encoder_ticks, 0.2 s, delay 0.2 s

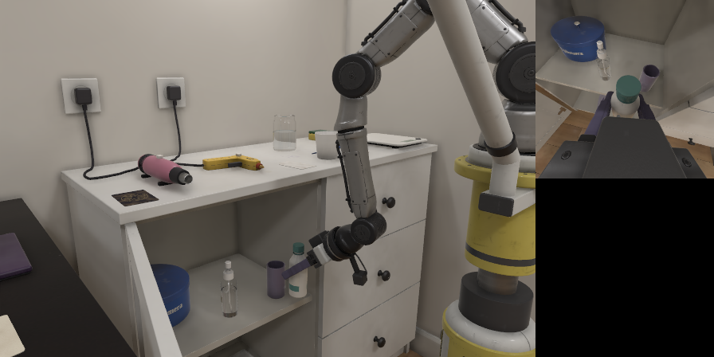R joints -25 45 81 67 13 -63 4, 387 129 143, 76 13 -64, 17 -99 0, 40. Camera -240 711 583, 75 -61 -24, -63 -78 -1
1761,2560,2968,2808,2200,1336,2092,40

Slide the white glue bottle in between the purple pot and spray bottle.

1776,2701,2893,2681,2204,1399,2072,30
